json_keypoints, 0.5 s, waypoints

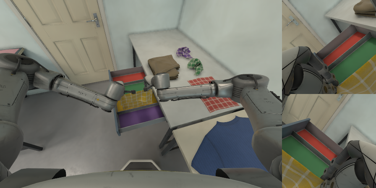R 630 -45 902, 11 4 -99, 93 35 12, 0, tips 17 40 135, 24 53 135, 7 59 136, -11 51 131. L 582 129 901, 11 3 -99, -98 -18 -11, 0, tips 18 -45 134, 27 -55 136, 6 -54 135, -11 -51 132. Base. Head 0 52. Camera 132 0 1470, 62 0 -79, 0 -100 0
{"right": {"points": [616.6, -49.5, 1021.7, 620.6, -48.7, 901.3, 639.2, -41.6, 903.6], "thumb": [16.8, 40.1, 134.8], "index": [24.1, 53.1, 135.2], "middle": [6.9, 59.5, 136.3], "ring": [-11.4, 51.2, 131.4]}, "left": {"points": [569.1, 124.8, 1020.4, 572.6, 126.8, 900.0, 592.2, 130.3, 902.3], "thumb": [17.7, -45.2, 134.0], "index": [27.1, -55.0, 136.0], "middle": [6.1, -54.0, 135.4], "ring": [-11.4, -51.3, 131.7]}, "base": [0.0, 0.0, 0.000], "head": [-0.002, 0.900]}

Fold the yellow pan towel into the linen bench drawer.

{"right": {"points": [647.7, -43.0, 1013.1, 648.9, -43.2, 892.7, 667.5, -36.1, 894.6], "thumb": [21.0, 73.9, 119.4], "index": [20.4, 35.4, 126.5], "middle": [5.9, 46.8, 130.4]}, "left": {"points": [599.3, 134.5, 1012.0, 600.3, 136.1, 891.6, 619.9, 139.6, 893.4], "thumb": [21.1, -75.0, 119.2], "index": [20.5, -36.4, 126.7], "middle": [5.5, -43.7, 129.7]}, "base": [0.0, -0.2, 0.000]}
